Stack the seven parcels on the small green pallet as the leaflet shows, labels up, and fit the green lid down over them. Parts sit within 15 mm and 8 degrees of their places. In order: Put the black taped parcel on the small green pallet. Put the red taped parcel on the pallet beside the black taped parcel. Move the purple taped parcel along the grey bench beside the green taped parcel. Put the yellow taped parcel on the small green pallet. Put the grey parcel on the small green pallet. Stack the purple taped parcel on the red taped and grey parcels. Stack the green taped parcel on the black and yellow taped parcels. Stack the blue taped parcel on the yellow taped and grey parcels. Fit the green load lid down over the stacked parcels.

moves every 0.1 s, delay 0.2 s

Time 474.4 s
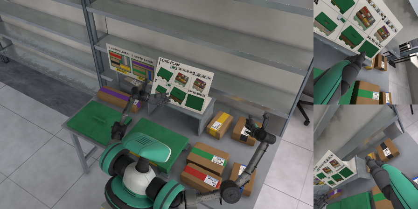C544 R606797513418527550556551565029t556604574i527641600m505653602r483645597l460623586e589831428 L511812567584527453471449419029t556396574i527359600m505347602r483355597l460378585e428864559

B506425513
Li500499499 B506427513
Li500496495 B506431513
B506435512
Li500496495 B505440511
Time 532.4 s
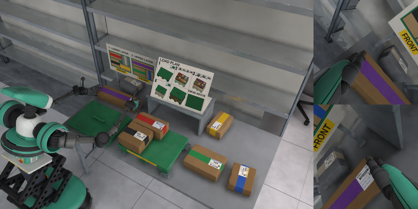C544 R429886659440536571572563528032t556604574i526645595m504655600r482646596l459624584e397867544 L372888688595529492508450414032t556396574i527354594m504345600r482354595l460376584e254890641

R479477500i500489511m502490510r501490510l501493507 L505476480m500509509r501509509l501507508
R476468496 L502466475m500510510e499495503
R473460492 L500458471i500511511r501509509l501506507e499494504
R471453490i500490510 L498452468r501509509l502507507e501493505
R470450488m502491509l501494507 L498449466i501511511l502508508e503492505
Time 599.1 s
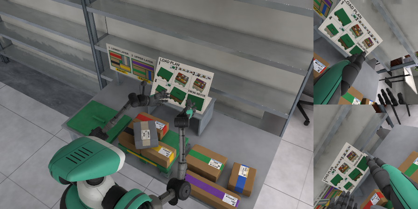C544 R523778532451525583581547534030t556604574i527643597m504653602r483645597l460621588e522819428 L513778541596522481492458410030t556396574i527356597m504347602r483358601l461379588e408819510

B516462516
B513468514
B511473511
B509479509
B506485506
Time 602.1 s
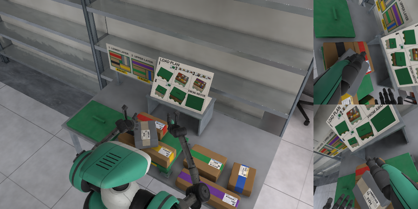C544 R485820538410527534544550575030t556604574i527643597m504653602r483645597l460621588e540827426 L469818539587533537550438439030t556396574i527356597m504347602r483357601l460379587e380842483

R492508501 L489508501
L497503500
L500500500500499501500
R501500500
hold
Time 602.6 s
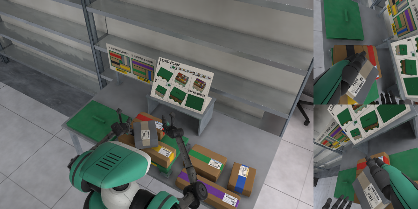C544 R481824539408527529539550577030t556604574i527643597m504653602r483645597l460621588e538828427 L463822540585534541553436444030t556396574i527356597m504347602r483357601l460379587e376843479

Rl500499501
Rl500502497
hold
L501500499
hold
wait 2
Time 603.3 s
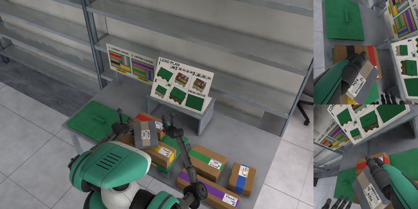C544 R481824539408527530540550577030t556604574i527643597m504653602r483645597l461621588e538828427 L464822539584534542553437444030t556396574i527356597m504347602r483357600l460378587e377843479

R498508500 L498508500
R497518500500499500500 L496517500
R496529500500498500500 L494528500499498500500
R496533500500498500500 L494532499
R496535500500498500500 L494535499499498500500
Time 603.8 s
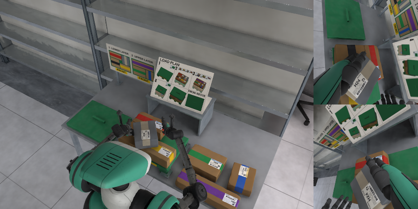C544 R480831539408527528538550578030t556604574i527643597m504653602r483645597l461621588e537831426 L462828540584534542554436445030t556396574i527356597m504347602r483357600l460378587e374845475

R495532500500498500500 L495532499499498500500r500497497
R493524500 L500524500
R490514499499499500500 L507514500500500499500
R485505498500498501500 L515505501500501498500r500499498e508502504
R480502497500498501500 L521500501500501498500e514502509
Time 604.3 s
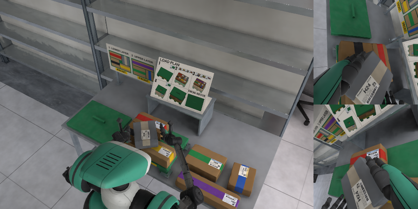C544 R477844539407527525536550579030t556604574i527643597m504653602r483645597l461621588e533835425 L462842540583534544555435447030t556396574i527356597m504347602r483355597l460378587e371848466

R478500497500498501500 L521499502500501498500r500501500
R481499498500499501500 L519499501m500501501l500500499
R484499498500498502500l500497503 L515499500500502498500m500501502l501504504
Ri500498502m501497503l499499501 Li500504505m500502502r500504505l500504504
R487499498i500496505m501496504r500496505l499496504 Li500505506m500503504
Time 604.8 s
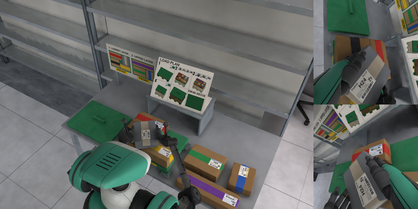C544 R471845538407528525536550579033t556604574i527646593m504657598r482648594l461625583e531836425 L468843540583535544556436447034t556396574i527352592m504343597r483352593l460375582e377849470

R487498498499497504500i500496506m501496505 L510498500i500506507m500504506r500505506l500505505
Ri500495507m501496505r500495506l499496504 Li500507508m501503505r500505507
Ri500495506l499495504 Li501506507m501506507l501505505
R491496498500498505500i501496505m501494507r500494507l499495504 L513495500501504494500i501507507m501507508l501506505
R496490498500501505500i501496505m501494507r500494507l499495504 L519489501501507494500i501507507r500504505
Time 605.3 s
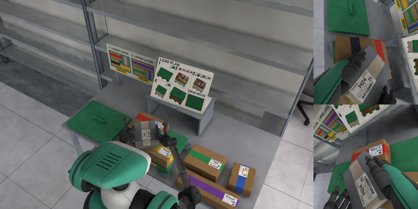C544 R471845538408529525537550579033t556604574i527647593m504656598r482647594l460625583e532836425 L468843541582537544556436447033t556396574i527353592m504343598r482352594l460375583e378849471

R505482498500505505500i501494507m501493508r500493508l499497501 L528482501501511494500i500508509m501507508l500504503
R513473499500508505500i501494507l500496502 L537476501501515494500i500509511r500505506l500502501
R521472500501511504500i502494508m502492509r501493508l500498500 L546475501501518494500i500510511m501508509l500503502
R528477501501514504500i502492509m503492509l500500498e511498493 L553478502500522495500i501509511r500506507l500503503e529491525
R532486502502515504500i502491510m503491510r502492509l500499500 L557487502500524495500i501509510m501509510l500504504e530491523
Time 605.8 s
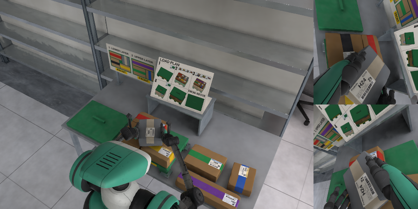C544 R482838539413529540549550571033t556604574i526647593m503656599r481647595l459624582e536836423 L479835542588535531547436440033t556396574i526354593m504344598r482352594l460376581e385847479

R532494503502515504500i502490510m503490510l500498502 L558495503500525495500m501510511r500507507
R532502504502515504500i502490510m503490511r502491510 L558503502500524495500i501510511r501507508l501503504
R531506505502515504500i501490510m503490511r502490510l500498504 L558507501499524495500i501511512m502511512r501509509l501503505
R528510506502514504500i501491510r502490510l501498504 L555510499499523495500r501509510
R523510507503511504500m502489511r501489511 L549510498499521495500i501512513m502512512r501509510
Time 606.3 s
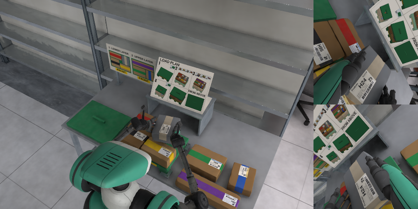C544 R505837542432529568571550550032t556604574i527645594m504655600r482647595l459624581e539838417 L503835546593536500525435428032t556396574i526354594m504344599r482353595l460377583e400842489

R513514507503507504500i501491510 L540514496499517495500i501512513r501509509l501505506
R503520506504502503500i501490511m502489511l500497504 L528521494499512495500i501513513m502512512r501509509l501504504
R493528505504499503500i501489511m502489511e493508496 L519530491498508495500i501512512l501504504
R488532504r501489511l501497504 L513534489498506494500i501511511r501508508l501503503
R486530504m502489511r501489511l501497504 L511532488i501512511
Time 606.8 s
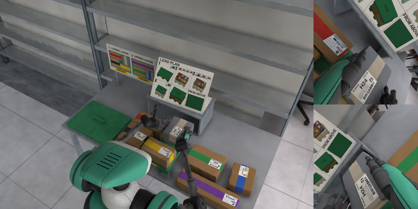C544 R518849544446529579579550535031t556604574i527645595m505654601r482646596l460624583e537842415 L516846549591537483511436424030t556396574i527356596m505347602r482356598l460379587e409841491

R485523505i500489511m502489511r501489511l501497505 L511525489l501502503
R485512505l501496505 L511514489
R485502505l501496505 L511505489
Rl501496505 Lm501510510l501501501
Ll501500501
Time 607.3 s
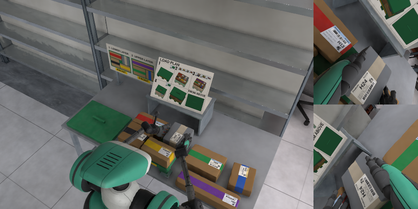C544 R519861544447529580579550535030t556604574i527644597m505653602r482644598l460623585e534845412 L516858549592536483511436424029t556396574i527357597m505347602r482356598l460379587e408844487

Rm501490510l501498503 Li500511511r501507507
R484495506l501497504 Lm500510510
R483498503i500490510m501491509l501497503 L510501486l501504504
R481501500503494504500r502491509 L509505483
R480503499 L508507482496506495500l500501500
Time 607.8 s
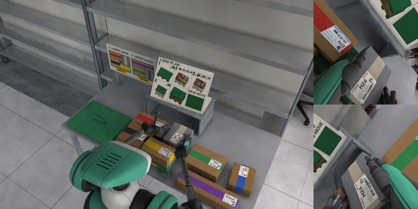C544 R519862544447529580580550534029t556604574i527643597m504653603r482644598l460623586e534845412 L516858549592536483511436424030t556396574i527356597m505347602r483355597l461377586e408845487

R480504500r502492509l501498502 L508506483
R482505502504494503500m502491509l501497503 L509507485
R483503505 L510506486497505494500e500503497
R484501505r501492508 L511503488m500511511l499501501
Rr501492509 Li499512512r500507508
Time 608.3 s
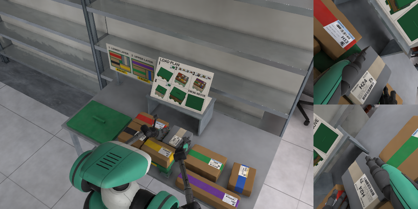C544 R517865541448530580580549534030t556604574i528643597m505653603r483645598l461623585e532847410 L515863546592536483511436424030t556396574i527356596m505346602r483355597l461377585e406846485

Rm500492509r500492508
hold
Ri498490510m499492508r499492508 Li498513512
R489499505502496504500 L508500491497504496500m499511511r499506507l499501502
R496500502501499501500l499498502 L503500496499502498500
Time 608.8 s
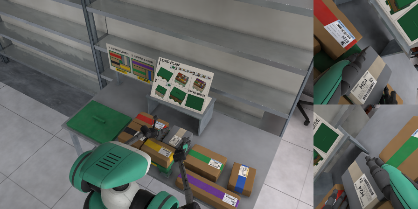C544 R517866541448530580580549534030t556604574i528643597m506653603r484644598l461623585e532847410 L515863546592536483511437423030t556396574i528356596m505346602r483355598l460377585e406846486

R503500497i498490510m499493507l499498502e508497495 L498499501499501498500
R510498490503494504500i498492508r499492507e518494488 L493498503498503497500i499511510r500505505
R511497488503493505500i498493507m499495504l500501499 L492490503497504496500i499509508m500507507l501499499
R507498489i498498502m499501499l500502498 L495476501i499508506m500506505r500498498
R500499491i499501499m500507493r500506494 L499462500i500504503m500503502r500496496
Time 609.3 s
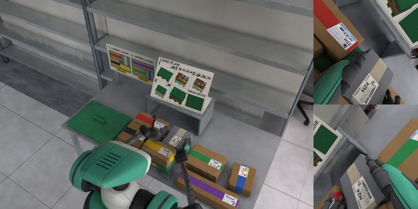C544 R520865538445528579579549537022t556604574i526635606m504645610r482636607l460621587e536846407 L512862548592536482510437423021t556396574i526366606m504355611r482362605l460378587e404846486

R497499492i500506494m500508492r500508492 L501454500i500502501m501500500r500497496l500499499
R493499497i501507492r500509492 L500454500i501494495m501498498r500497496
R489500504500499500500 L498459501i501491493m501493494r500497496l500499499
R484500510i501504496r500502498 L496468502i501491492m500492492l500499498
R483500512i501502498 L496477503i501493493m500492492
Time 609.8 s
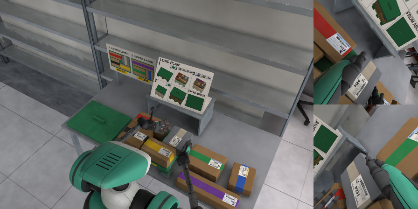C544 R518865536443527578577550539028t556604574i526641599m504653602r482645598l460622586e536847405 L512842548592534481508436424022t556397574i526364604m504355610r482359603l460377585e405841491

R482500511i501500500r500501499 L496485503
R483500510r500501499 L496492503i500497497l500499499
R486500508r500499500 L496496503
R490500506i500499502m500499501
R494499504e500498504 L498499501l499499498
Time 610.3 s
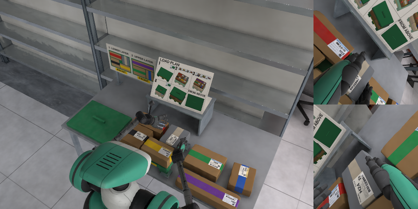C544 R511865541443527578578550539031t556604574i527644596m504654601r482646597l460623585e531848410 L510835549592534481508436424030t556396574i527356597m504347602r482359602l460377585e405839493

Le497498502
Ri500499501m500499502r500500501
Ri500499501 Ll500499499
Ri500498501 L500500500
R500500500i500498501m500499501
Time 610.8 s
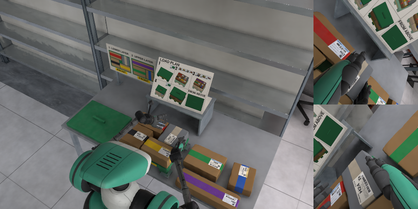C544 R509865542444527578578550539030t556604574i527644597m504654602r482645597l460623585e531848411 L509834549592534481508436424030t556396574i527356596m504347602r482359602l460378586e404838494

R505500497i500500499m500501498 Ll500499498
R511499492i500500498 L501500500
R515498489i501502496m500500499 L499501498500499500500
R516497488500499501500 L497503494501499499500l500499499
R520495483500498500500i500503496 L492506489502498499500
